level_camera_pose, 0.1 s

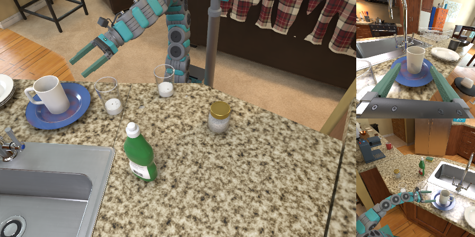R -353 545 675, -73 28 -63, -65 0 76, 80. Camera 1570, -3 78 63, 100 3 0
R412636419427528437435500576080

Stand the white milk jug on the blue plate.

R413635420427528438435500576080
